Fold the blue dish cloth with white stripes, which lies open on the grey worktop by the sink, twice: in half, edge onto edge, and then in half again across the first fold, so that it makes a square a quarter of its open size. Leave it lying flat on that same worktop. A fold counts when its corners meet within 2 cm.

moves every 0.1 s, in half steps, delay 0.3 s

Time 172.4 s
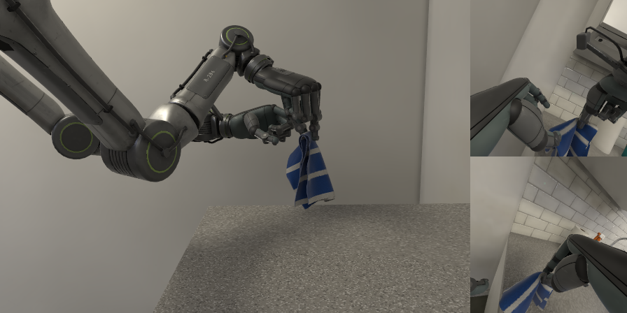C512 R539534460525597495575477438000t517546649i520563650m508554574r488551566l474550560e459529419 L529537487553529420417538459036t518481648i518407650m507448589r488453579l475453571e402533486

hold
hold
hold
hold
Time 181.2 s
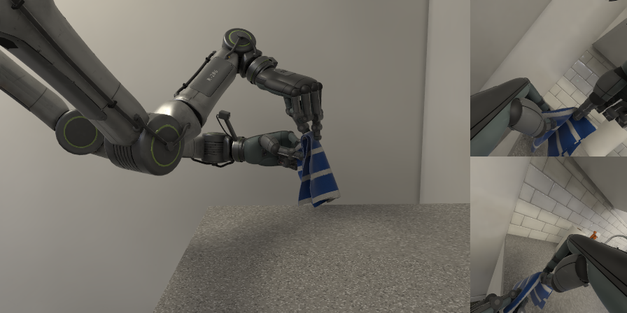C512 R540534461526596494573476436000t517546649i520563650m508554574r488551566l474550560e459528419 L538548474551515416414513450000t518456649i520438650m507448578r489452570l475452563e409529479

Lr500498499l500499499
Lr500498499
hold
hold
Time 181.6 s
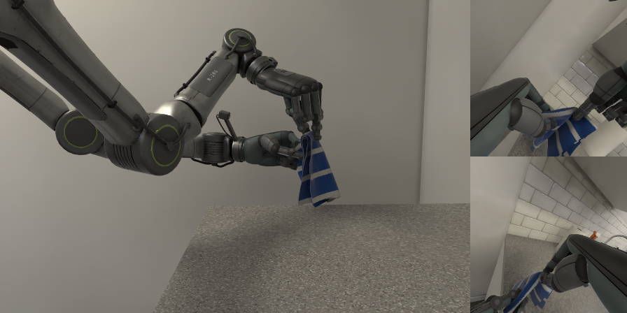C512 R540534461526596494573476436000t517546649i520563650m508554574r488551566l474550560e459528419 L538548474551515416414513450000t518456649i520438650m507447575r488449567l474450561e409529479

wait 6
R496498491500494500500 L498494492506504498500
R495500481500486500500 L498490486510510499500
R495500472500478500500 L501486479514514498500
R496500468500474500500 L500484477516518500500
R498500468500474500500 L500484475518518499500
R498502468499474498500 L502484477518518499500
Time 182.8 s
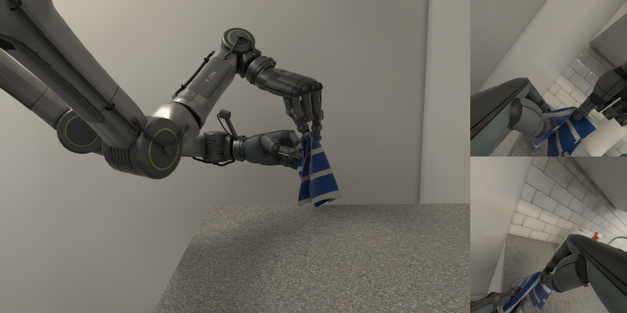C512 R540534459526596495577476441000t517546649i520563650m508554574r488551566l474550560e458530417 L538547473548519414413516454000t518456649i520438650m507447575r488449567l474450561e410528479

R496502468499472498500 L502484477518518499500
R496502468499472498500 L502484477518518499500
R496500468499472498500 L500482475518520499500
R496502468499474498500 L500484475518520499500
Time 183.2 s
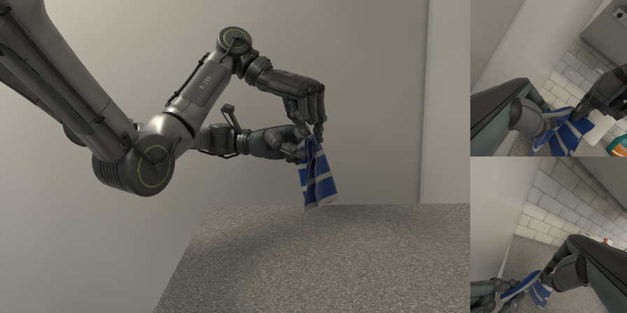C512 R540535454527596499585476453000t518546649i520563650m508554574r488551566l474550560e455536411 L538546469540527412409520465000t518456649i520438650m507447575r488449567l474450561e414524481

R496502468499474498500 L502482475518518499500
R496502468500474500500 L502484475518518499500
R496502468500474500500 L502482475518518499500
R496500468502472499500 L499482473518518497500
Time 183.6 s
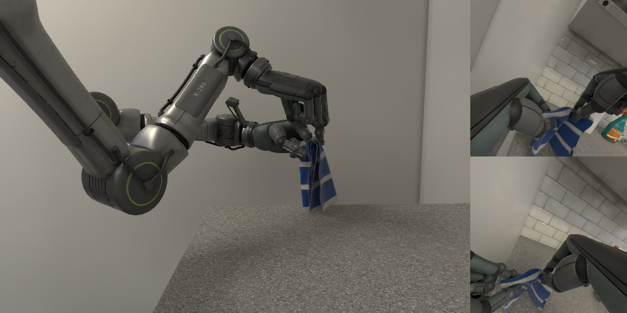C512 R539535449527596503591475467000t518546649i520563650m508554574r488551566l474550560e453541404 L539544465530536412406524477000t518456649i520438650m507447575r488449567l474450561e418518483

R496500468502472499500 L500484475518518497500
R496500468502472499500 L499484473520518499500
R496502470499474498500 L500484475518518499500
R496502470499474498500 L499482473518520499500
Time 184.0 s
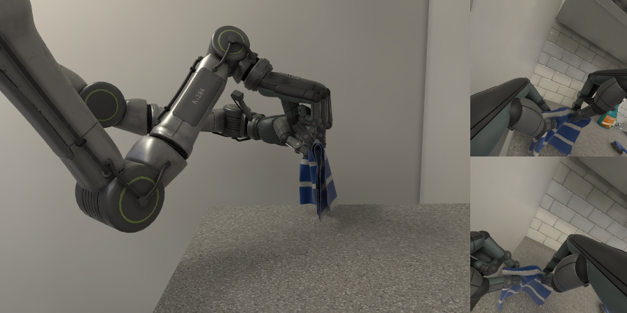C512 R539536444527596507595475481000t518546649i520563650m508554574r488551566l474550560e453545396 L539542461522544413404526489000t518456649i520438650m507447575r488449567l474450561e422513483

R497502472500476500500 L498484478516518500500
R495500474500478500500 L497484480516516498500
R497500482500484500500 L496488486
hold
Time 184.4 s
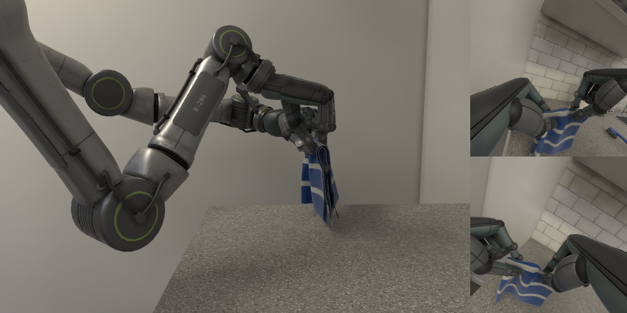C512 R539537440526596511597474495000t518546649i520563650m508554574r488551566l474550560e455548387 L540541457514553416404527502000t518456649i520438650m507447575r488449567l474450561e428506484

hold
hold
R496496501
hold
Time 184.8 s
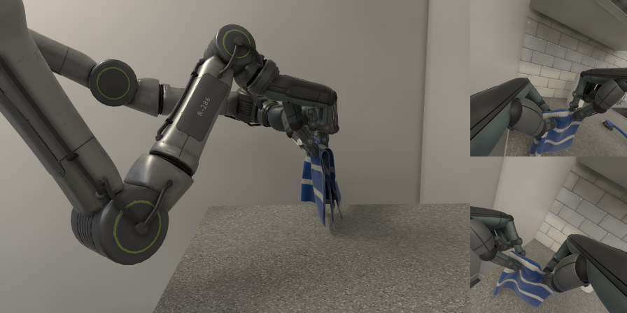C512 R539537437525596513597475501000t518546649i520563650m508554574r488551566l474550560e457549382 L540540456511557418404528507000t518456649i520438650m507447575r488449567l474450561e430502484

hold
L491496498
R496496499 L489496499
L489496499
hold
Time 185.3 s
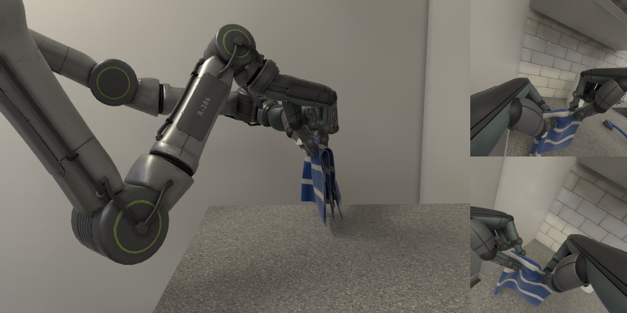C512 R539537437525596513597475501000t518546649i520563650m508554574r488551566l474550560e457549382 L540540456511557418404528507000t518456649i520438650m507447575r488449567l474450561e430502484

hold
hold
hold
hold
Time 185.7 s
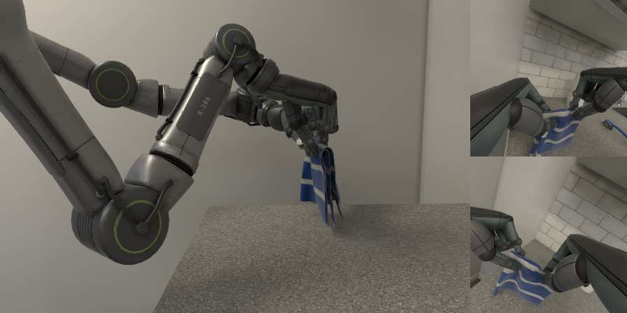C512 R539537437525596513597475501000t518546649i520563650m508554574r488551566l474550560e457549382 L540540456511557418404528507000t518456649i520438650m507447575r488449567l474450561e429503483

hold
R496496501
hold
hold
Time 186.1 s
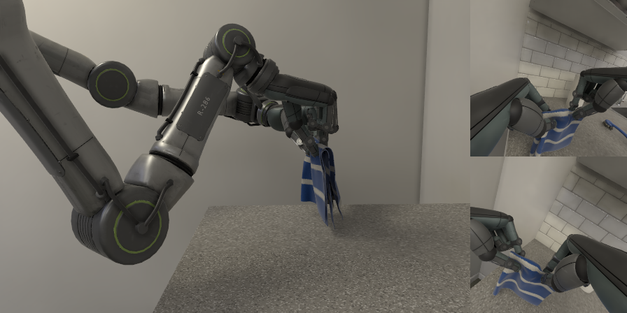C512 R539537437525596513597475501000t518546649i520563650m508554574r488551566l474550560e457549382 L540540456511557418404528507000t518455649i520438650m507447575r488449567l474450561e429503483

hold
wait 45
R492498502 L490494501501500504500
R490500503 L486494504504500509500
R486500504 L483494505505500511500
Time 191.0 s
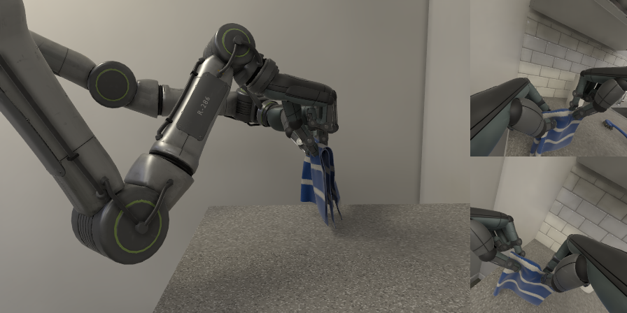C512 R539536437525596513597475501000t518546649i520563650m508554574r488551566l474550560e457549382 L540540456511557418404528507000t518456649i520438650m507447575r488449567l474450561e429503483

R484500502 L483494507507500513500
R484500502 L483494507505502513500
R484502502 L483494507505502513500
R486502504 L484496508505500513500
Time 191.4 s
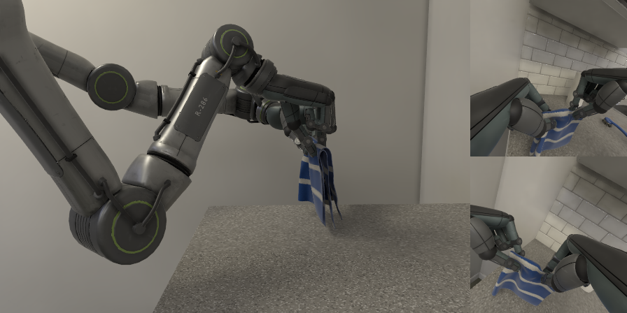C512 R538537438525596513597475501000t518546649i520563650m508554574r488551566l474550560e455549383 L538540456508559420403522507000t518455649i520438650m507447575r488449567l474450561e428505483

R486502504 L485496506507500511500
L489496505
R492498502
L492496500501502502500
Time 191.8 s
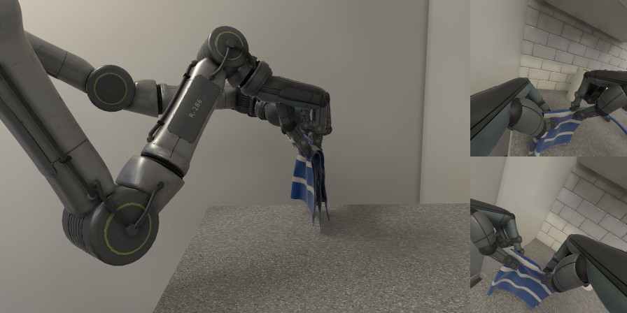C512 R536537438525596513597475501000t518546649i520563650m508554574r488551566l474550560e453550384 L536540458503562422401515508000t518455649i520438650m507447575r488449567l474450561e428506483

L494496500
hold
L496496499500500500500
hold
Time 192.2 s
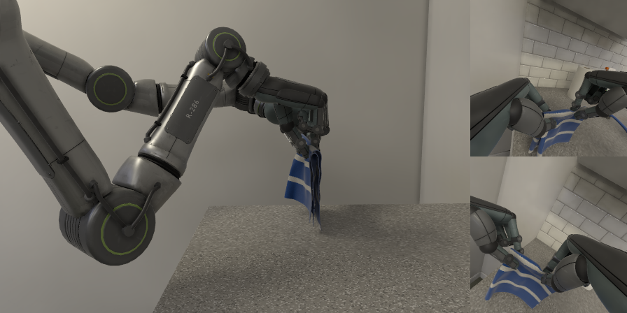C512 R535538438525596513597475501000t518546649i520563650m508554574r488551566l474550560e452550384 L536540458501563422401513509000t518455649i520438650m507447575r488449567l474450561e428505484

hold
hold
L494496500
hold
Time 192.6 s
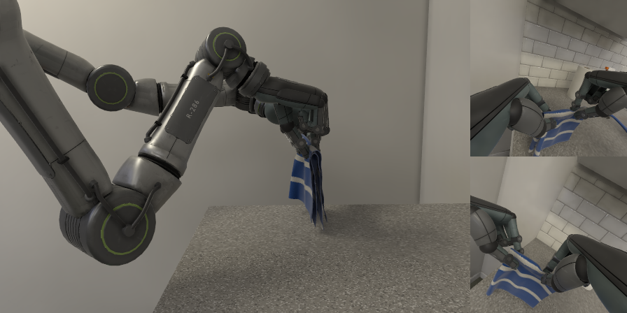C512 R535538438525596513597475501000t518546649i520563650m508554574r488551566l474550560e452550384 L536540458501563422401513509000t518455649i520438650m507447575r488449567l474450561e428505484

hold
hold
hold
hold
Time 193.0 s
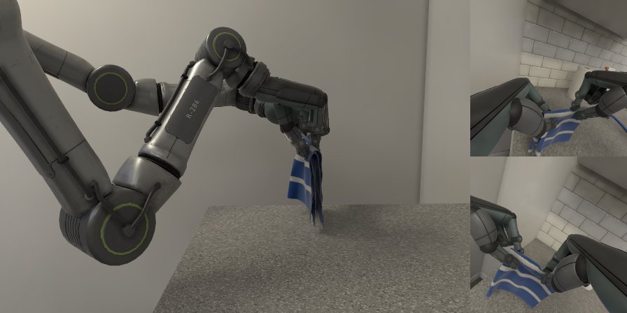C512 R535538438525596513597475501000t518546649i520563650m508554574r488551566l474550560e452550384 L536540458501563422401513509000t518455649i520438650m507447575r488449567l474450561e428505484

hold
hold
hold
hold
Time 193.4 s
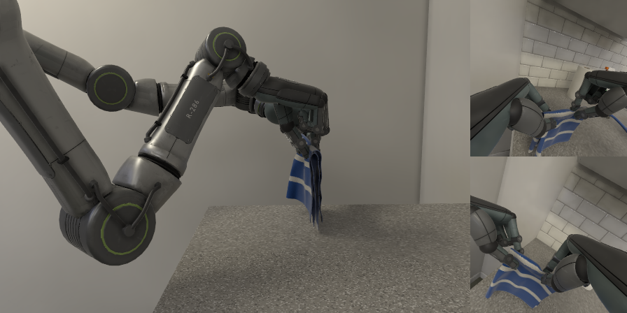C512 R535538438525596513597475501000t518546649i520563650m508554574r488551566l474550560e452550384 L536540458501563422401513509000t518455649i520438650m507447575r488449567l474450561e428505484

hold
hold
hold
hold
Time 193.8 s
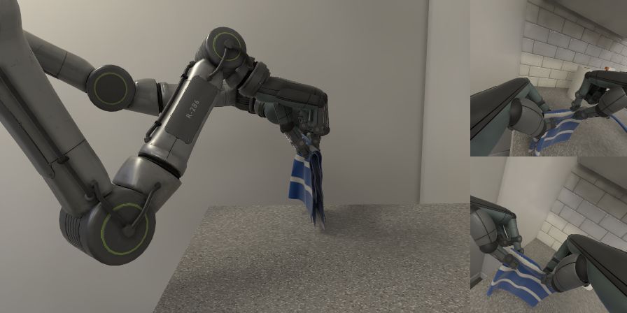C512 R535538438525596513597475501000t518546649i520563650m508554574r488551566l474550560e452550384 L536540458501563422401513509000t518455649i520438650m507447575r488449567l474450561e428505484

hold
hold
hold
hold
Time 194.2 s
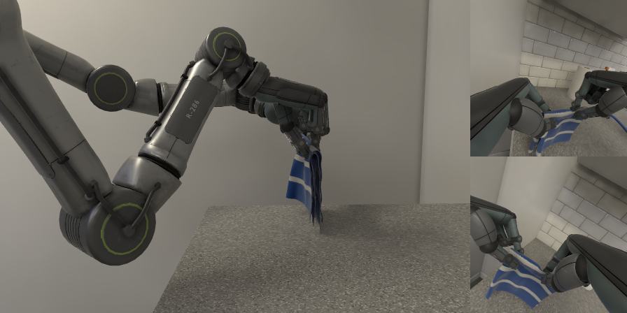C512 R535538438525596513597475501000t518546649i520563650m508554574r488551566l474550560e452550384 L536540458501563422401513509000t518455649i520438650m507447575r488449567l474450561e428505484

hold
hold
hold
hold
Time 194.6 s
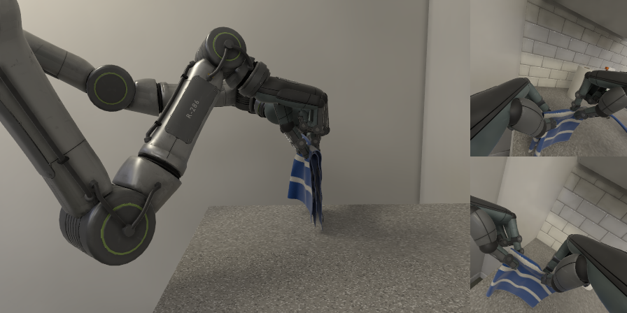C512 R535538438525596513597475501000t518546649i520563650m508554574r488551566l474550560e452550384 L536540458501563422401513509000t518455649i520438650m507447575r488449567l474450561e428505484

hold
hold
hold
hold
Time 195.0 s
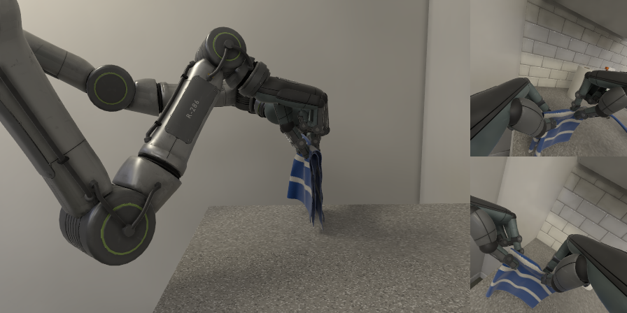C512 R535538438525596513597475501000t518546649i520563650m508554574r488551566l474550560e452550384 L536540458501563422401513509000t518455649i520438650m507447575r488449567l474450561e428505484

hold
hold
hold
hold
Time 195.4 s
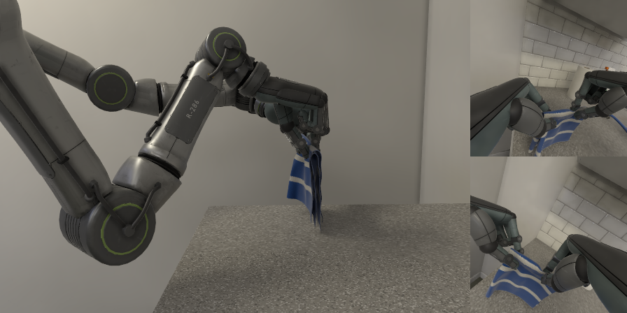C512 R535538438525596513597475501000t518546649i520563650m508554574r488551566l474550560e452550384 L536540458501563422401513509000t518455649i520438650m507447575r488449567l474450561e428505484

hold
hold
R500504500 L498504499501498496500
R504512499 L499512498499498490500
R508520498 L503518497500498485500
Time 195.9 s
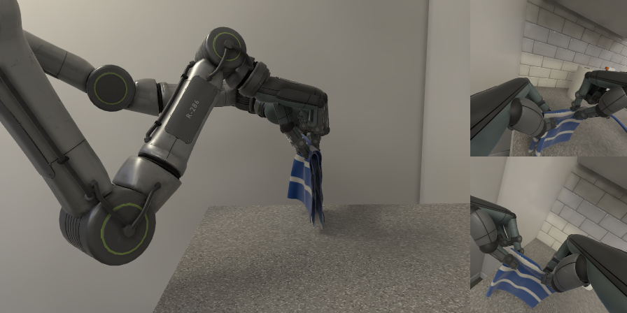C512 R535538438525596513597475501000t518546649i520563650m508554574r488551566l474550560e452550384 L536540458501563422401513509000t518455649i520438650m507447575r488449567l474450561e428505484

R508522498 L501520498500498485500
R501522498501500498500 L497522497500498484500
R491522496503498497500 L487520497500498484500
R478520495507498494500 L476518496498500484500
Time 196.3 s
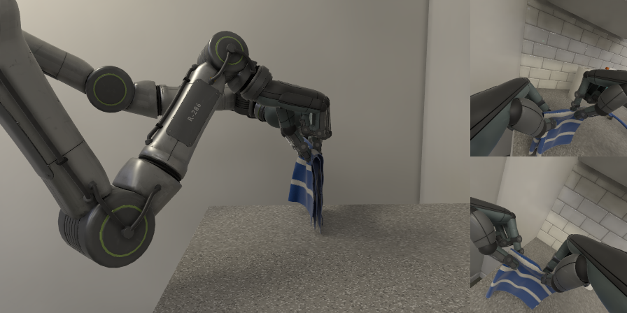C512 R537540438525596513597475501000t518546649i520563650m508554574r488551566l474550560e452550383 L537542458506563423402519508000t518455649i520438650m507447575r488449567l474450561e428506483

R467516494510496491500 L466514497497502482500
R461512494512494491500 L460510496497504482500
R459510494514492490500 L457508495497506482500
R461510494514492490500 L459508494497506482500
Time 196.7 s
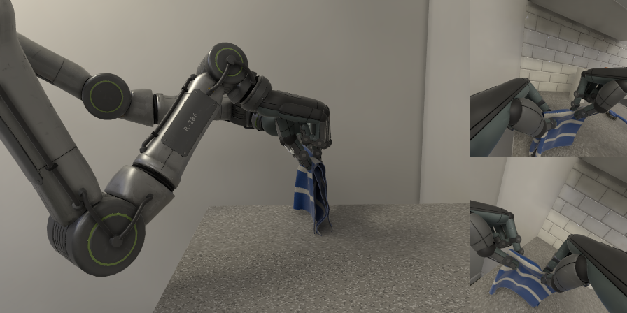C512 R535544438527595516596472502000t518546649i520563650m508554574r488551566l474550560e446553380 L536546457512562422404528508000t518455649i520438650m507447575r488449567l474450561e424512482

R461512492514492490500 L460510496497506482500
R461514494514490492500 L462510496495508483500
R463512491514488492500 L462510496496508485500
R463514493514486492500 L462512496496508485500
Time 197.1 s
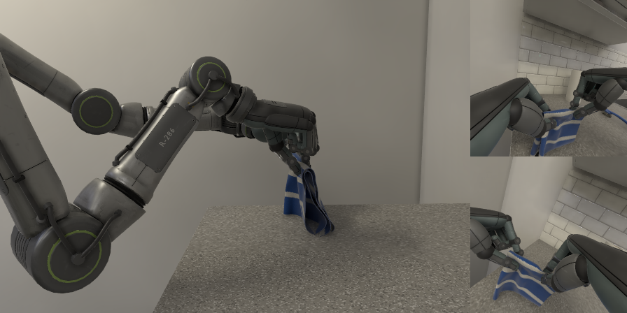C512 R529546437531592524594467504000t518546649i520563650m508554574r488551566l474550560e435556377 L530548457516560421408537510000t518455649i520438650m507447575r488449567l474450561e418520480

R465514493515486494500 L464512497498508484500
R465514493513486495500 L466512497498508486500
R469512492513488495500 L468510496496508486500
R476508494 L477506498
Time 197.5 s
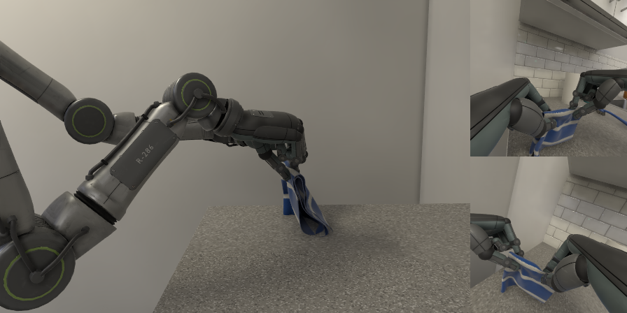C512 R524548436533588533592463507000t518546649i520563650m508554574r488551566l474550560e425558371 L524550456517557420412545513000t518455649i520438650m507447575r488449567l474450561e414524479

hold
hold
L496498499
hold
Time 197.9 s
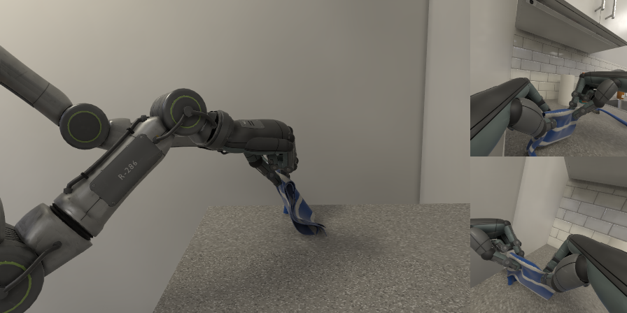C512 R520550436533586539591460510000t518545649i520562650m508554574r488551566l474550560e419559367 L521551456518555418415551515000t518455649i520438650m507447575r488449567l474450561e412526479

hold
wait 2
L498500501
hold
hold
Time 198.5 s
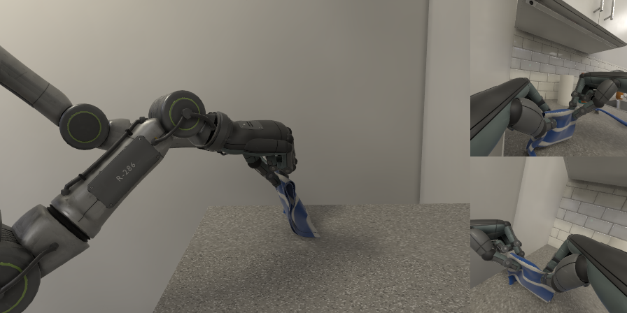C512 R520550436533586540591460510000t518545649i520562650m508554574r488551566l474550560e419559366 L521551456518555418415551515000t518455649i520438650m507447575r488449567l474450561e412526479

hold
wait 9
R492502492499500498500 L494502491496502499500
R485508481501500496500 L487508483492506500500
R479514475500500494500 L481514476490508501500
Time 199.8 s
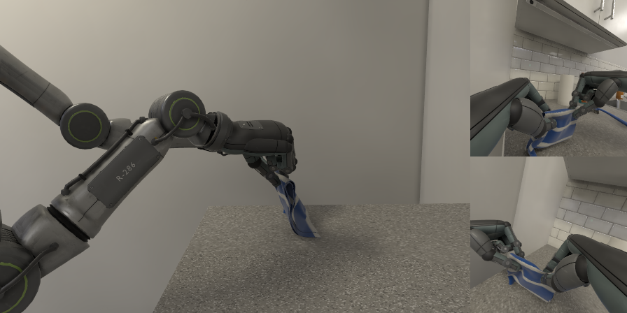C512 R520550436533586540591460510000t518545649i520562650m508554574r488551566l474550560e419559366 L521552456518555418415551515000t518455649i520438650m507447575r488449567l474450561e412526480

R476516471502498491500 L478516473488510501500
R472518472504496491500 L474518474490512501500
R468518473506496490500 L471518477492514500500
R467520476506494490500 L470520479496516499500
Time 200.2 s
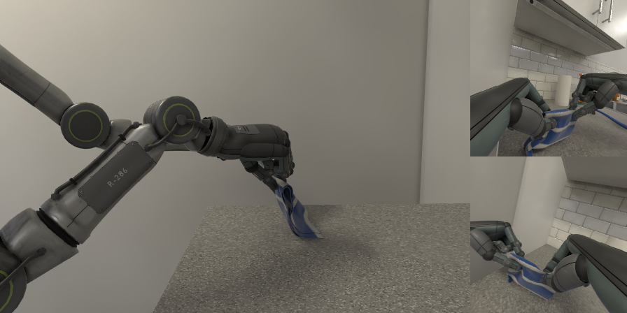C512 R517552432535585540590458510000t518545649i520562650m508554574r488551566l474550560e413559363 L519554452515551415416551516000t518455649i520438650m507447575r488449567l474450561e413526479

R467518478506494490500 L472516480496514499500
R475514484504496493500 L478510487498510499500
R485508491503498495500
hold
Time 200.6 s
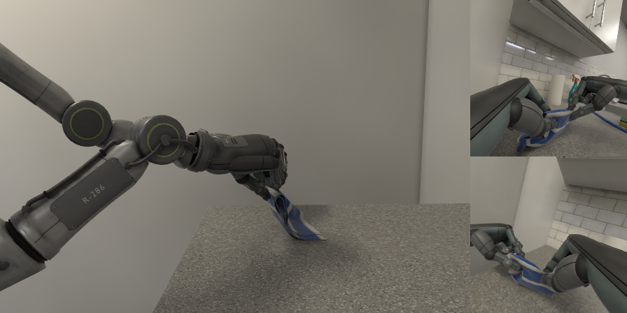C512 R513555428539582543587453512000t518545649i520562650m508554574r488551566l474550560e404558358 L515557449508547412417552521000t518455649i520438650m507447575r488449567l474450561e414524480

R496500499 L496498499500502500500
hold
L496498499
hold
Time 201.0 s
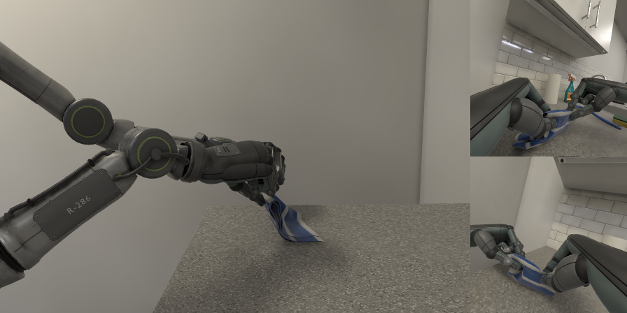C512 R511556427540580544586451512000t518545649i520562650m508554574r488551566l474550560e401558356 L513558448506547412418552522000t518455649i520438650m507447575r488449567l474450561e415523480

R492502500502496499500 L490502501501500498500
R482514501504492499500 L480512501502500493500
R473526501506486498500 L469522502506502490500
R467534500508484498500 L463528501507502488500
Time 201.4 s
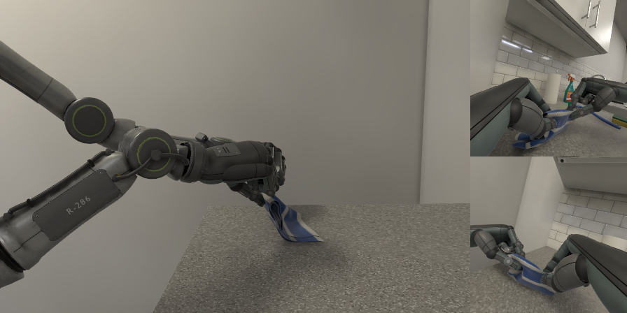C512 R511556427540580544586451512000t518545649i520562650m508554574r488551566l474550560e400558356 L513558448506547412418553523000t518455649i520438650m507447575r488449567l474450561e415523480

R465534499508482498500 L461528502510504489500
R463534499508482498500 L461530502510504489500
R463532501508484500500 L461528502510506491500
R464532503506486500500 L461528502510508491500
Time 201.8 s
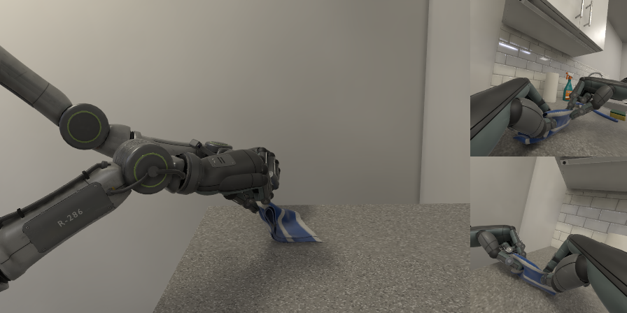C512 R507561428537578550585449517000t518545649i520562650m508554574r488551566l474550560e396557351 L509563448508550414421556525000t518455649i520438650m507447575r488449567l474450561e411528479

R464532503507486502500 L462524504510508491500
R464530503505486503500 L462524504511508493500
R469524502505488503500 L469518502509508494500
R480514501 L480512501
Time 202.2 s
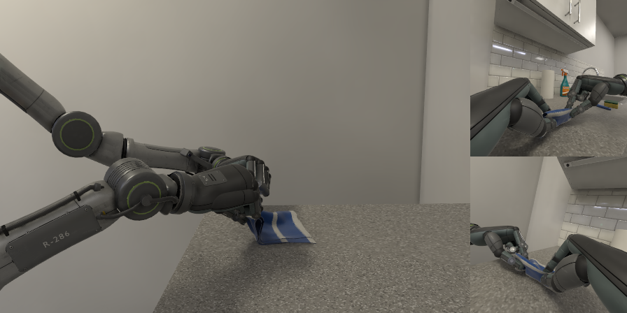C512 R501566429533576556583449522000t518545649i520562650m508554574r488551566l474550560e392556347 L503568449507554416425558531000t518455649i520438650m507447575r488449567l474450561e407531478

hold
hold
hold
hold
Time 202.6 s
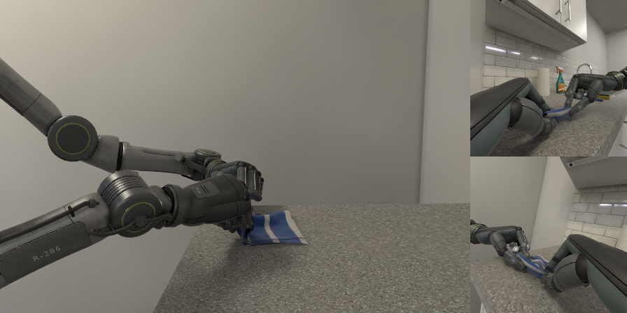C512 R497570429529576559582449525000t518545649i520562650m508554574r488551566l474550560e390555345 L499571449506557418428559536000t518455649i520438650m507447575r488449567l474450561e405533478

L496496499
hold
hold
hold
hold
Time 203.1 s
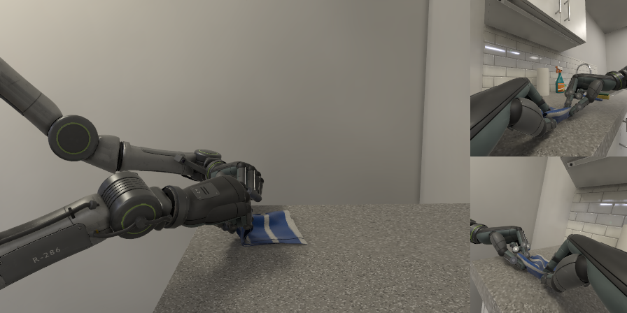C512 R497570429528576559582449525000t518545649i520562650m508554574r488551566l474550560e390555345 L499571449506557418428559536000t518455649i520438650m507447575r488449567l474450561e405533478

hold
R504486501498502499500 L505486503494498502500
R511472503 L512476505489496505500
R518460504496504499500 L518466506483494507500
R522454505494506502500 L520462507481492507500
R531450506492510502500 L527456507482490509500
R537444509490514503500 L533450508484490510500
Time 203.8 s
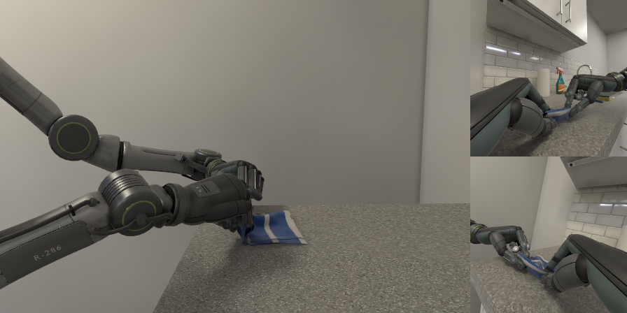C512 R498568429529576558582449525000t518545649i520562650m508554574r488551566l474550560e392556346 L501569449506554416427559533000t518455649i520438650m507447575r488449567l474450561e406531479

R546440509489518505500 L543444507488488511500
R552436509486520508500 L549442506492488510500
R554436510486522508500 L551440505495486512500
R556436510484524508500 L551440505497486511500
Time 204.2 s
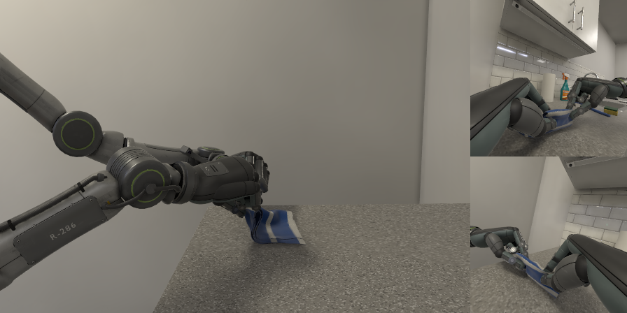C512 R504560430531579553584451523000t518545649i520562650m508554574r488551566l474550560e399558351 L506561451508546412422558524000t518455649i520438650m507447575r488449567l474450561e409529480

R553440511483524507500 L549444506499486513500
R548444510481524505500 L547448504503488512500
R544452511481524505500 L542454503505488513500
R542456512481522505500 L540458504507488513500
